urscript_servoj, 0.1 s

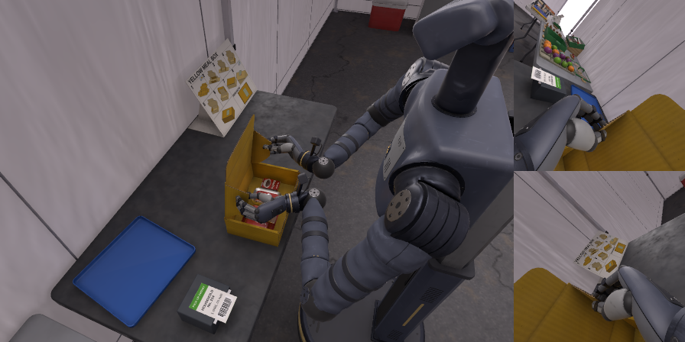R joints 15 38 -66 113 123 87 5, 501 -193 963, 96 25 -8, 25 -97 -2, 1, tips 13 38 125, 22 54 126, 4 55 127, -13 53 122, -27 49 109. L joints 23 16 -77 100 121 101 -2, 497 58 962, 97 -21 -9, -21 -98 1, 2, tips 13 -38 124, 21 -55 125, 4 -55 127, -13 -53 122, -27 -49 109. Torso joints 779. Base. Camera 218 621 1759, 25 -63 -73, -94 -34 -3
servoj([0.2604, 0.6665, -1.1514, 1.9647, 2.1479, 1.5167, 0.0799]) # right
rq_move(252) # right
set_thumb([0.013, 0.038, 0.125]) # right
set_index([0.022, 0.054, 0.126]) # right
set_middle([0.004, 0.055, 0.127]) # right
set_ring([-0.013, 0.053, 0.122]) # right
set_little([-0.027, 0.049, 0.109]) # right
servoj([0.3997, 0.2763, -1.3374, 1.7474, 2.1068, 1.7560, -0.0335]) # left
rq_move(251) # left
set_thumb([0.013, -0.038, 0.124]) # left
set_index([0.021, -0.055, 0.125]) # left
set_middle([0.004, -0.055, 0.127]) # left
set_ring([-0.013, -0.053, 0.122]) # left
set_little([-0.027, -0.049, 0.109]) # left
set_torso([0.779])
set_base([0.000, 0.000, 0.0000])

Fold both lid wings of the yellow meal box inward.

servoj([0.2355, 0.6733, -1.1677, 1.9664, 2.1222, 1.5195, 0.1039]) # right
rq_move(255) # right
set_thumb([0.015, 0.049, 0.121]) # right
set_index([0.021, 0.046, 0.124]) # right
set_middle([0.004, 0.050, 0.124]) # right
set_ring([-0.012, 0.049, 0.120]) # right
servoj([0.3506, 0.2666, -1.3269, 1.7455, 2.0595, 1.7372, -0.0280]) # left
rq_move(255) # left
set_thumb([0.015, -0.046, 0.121]) # left
set_index([0.020, -0.051, 0.124]) # left
set_middle([0.004, -0.046, 0.121]) # left
set_ring([-0.013, -0.050, 0.121]) # left
set_base([0.000, 0.000, 0.0003])
